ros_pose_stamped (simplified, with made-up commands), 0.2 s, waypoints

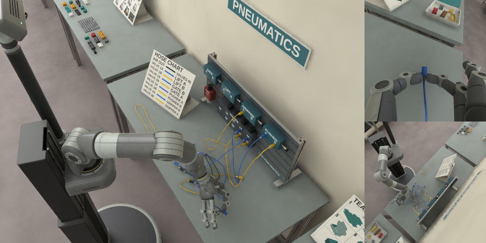R 610 -230 62, 33 -67 -66, -82 -55 15, 6, tips 0 -17 159, 30 98 175, 0 12 161, -30 94 176. Base. Camera 298 -835 1515, 14 63 -76, 97 -24 -2
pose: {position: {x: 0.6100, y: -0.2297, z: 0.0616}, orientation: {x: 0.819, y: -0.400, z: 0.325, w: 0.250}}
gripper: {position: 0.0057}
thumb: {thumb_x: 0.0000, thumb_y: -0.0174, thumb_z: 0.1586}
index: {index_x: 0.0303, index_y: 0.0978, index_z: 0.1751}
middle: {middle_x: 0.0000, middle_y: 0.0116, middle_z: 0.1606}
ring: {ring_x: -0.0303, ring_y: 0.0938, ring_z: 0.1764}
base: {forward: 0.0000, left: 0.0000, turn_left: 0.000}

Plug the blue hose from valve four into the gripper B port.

pose: {position: {x: 0.6484, y: -0.1568, z: 0.0916}, orientation: {x: 0.873, y: -0.174, z: 0.403, w: 0.210}}
gripper: {position: 0.0000}
thumb: {thumb_x: 0.0000, thumb_y: -0.0024, thumb_z: 0.1481}
index: {index_x: 0.0303, index_y: 0.0944, index_z: 0.1763}
middle: {middle_x: 0.0000, middle_y: -0.0109, middle_z: 0.1456}
ring: {ring_x: -0.0303, ring_y: 0.0949, ring_z: 0.1763}
